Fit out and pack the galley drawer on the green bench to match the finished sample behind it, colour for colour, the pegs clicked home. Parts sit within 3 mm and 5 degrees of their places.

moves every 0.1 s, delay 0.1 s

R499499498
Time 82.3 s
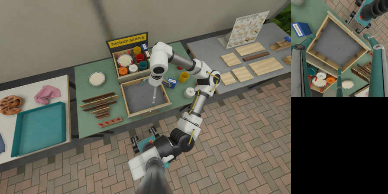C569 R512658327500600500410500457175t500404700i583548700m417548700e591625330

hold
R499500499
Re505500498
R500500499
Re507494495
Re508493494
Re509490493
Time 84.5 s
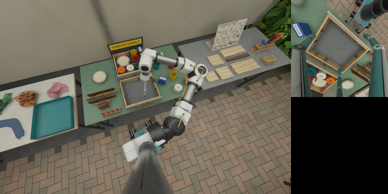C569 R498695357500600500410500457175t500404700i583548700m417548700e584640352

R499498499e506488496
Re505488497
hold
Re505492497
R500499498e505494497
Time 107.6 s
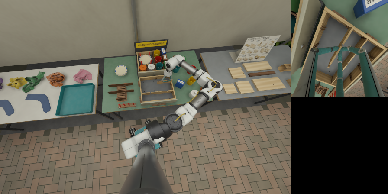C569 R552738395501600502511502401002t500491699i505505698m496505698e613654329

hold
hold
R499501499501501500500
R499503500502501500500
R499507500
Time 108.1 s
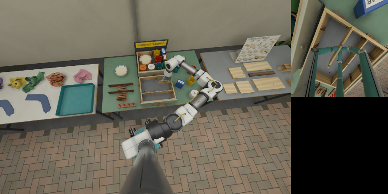C569 R553739395501600503510503401002t500491699i505505698m496505698e613655329

R499509499
R499511499
R499513499
R500516499
R500519499
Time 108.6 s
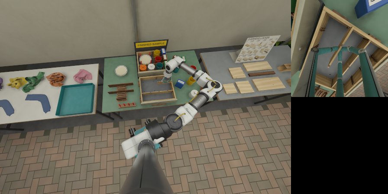C569 R553743395501600504510504401002t500491699i505505698m496505698e613655329

R500521499
R500522499
R499520499
R499517498
R499512499
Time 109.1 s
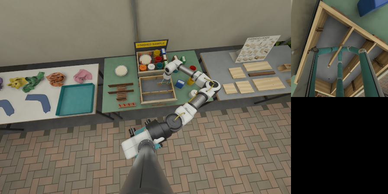C569 R553752396501600504510504401002t500491699i504505698m496505698e612657330

R499508499
hold
hold
hold
R499499498500499500500
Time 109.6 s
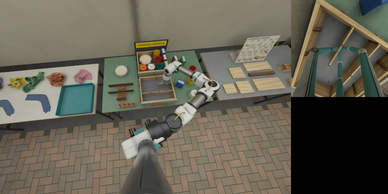C569 R553755396501600504510504401002t500491699i504505697m496505698e611658331

R500498497500498500500
R500499497
hold
hold
R500499497500499500500
R500498497500498500500
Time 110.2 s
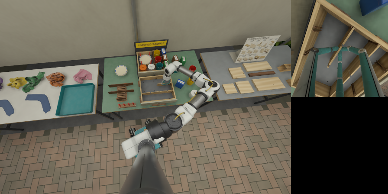C569 R553755395500600504511504401002t500491699i504505697m496505698e612658331

R500499497
hold
R499500499
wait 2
R499501498t500506498i495496498m506496498
Rt500499500i500500501m500500501
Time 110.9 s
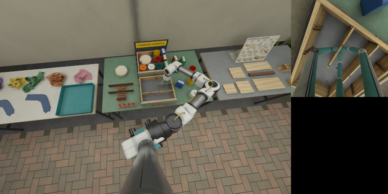C569 R553755395500600504513504401002t500490699i505505697m496505698e612658330

Ri501500500m499500500
R500500498t500499500i501501500m499501500
R500498499t500499500i502501499m498501499
R500496499t500498500i502501500m498501500
R499494499t500491500i509504501m491504501
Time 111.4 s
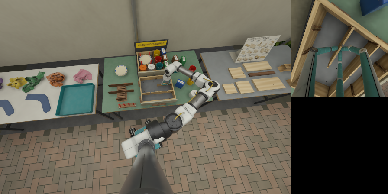C569 R553756395500600504513504401008t500487699i507506698m493506698e612658330

R499491499i510504501m490504501
R498479499i508503501m492503501
R494468499t500501501i502500501m498500501
R477465495t500502500e495493507
R457470490499501500500t500501500m500499500e486495517
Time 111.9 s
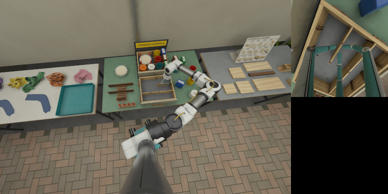C569 R552749395500600504513504401026t500480700i517510699m484510700e612657330

R440480487i501500500e477496527
R432489486i501500500m499500500
R429494486
R427497486
R427498487
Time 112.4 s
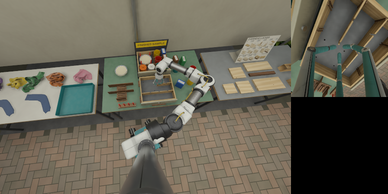C569 R525742390500600504512504401026t500481699i517510700m483509700e600655343

R428500487499500500500
R428500488
R428499488
R428498487e445502528
R429497486500501501500e443500525
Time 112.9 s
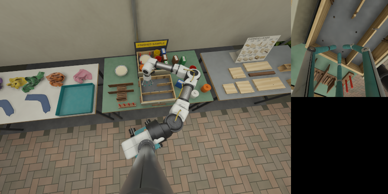C569 R499742386501600502512502401026t500481699i517510700m483509700e584657354

R428496486
R427495486
R426496485499500500500
R426498485
R426500485
